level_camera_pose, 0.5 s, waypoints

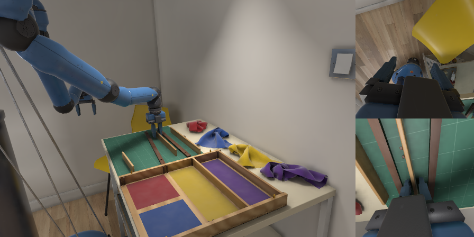R -141 469 1208, 0 100 0, -91 0 -41, 24. L -633 416 1535, 0 100 1, 100 0 2, 94. Base. Camera 1286, -2 31 95, 100 7 0
R465617552500600500409500459024 L342604634500600501600500502094 B500500500

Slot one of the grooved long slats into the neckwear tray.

R465617552500600500408500460000
